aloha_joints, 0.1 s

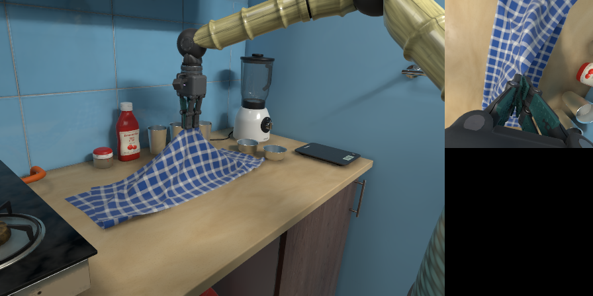R joints 134 24 31 79 -41 -69 -65, 872 -243 998, 1 0 -100, 100 -1 1, 2. Torso joints 510. Camera 177 389 1233, 63 -71 -32, -74 -67 5
[2.333, 0.413, 0.547, 1.380, -0.714, -1.209, -1.133, 0.02, 0.510]

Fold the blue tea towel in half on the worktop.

[2.426, 0.444, 0.530, 1.492, -0.708, -1.216, -1.098, 0.00, 0.510]
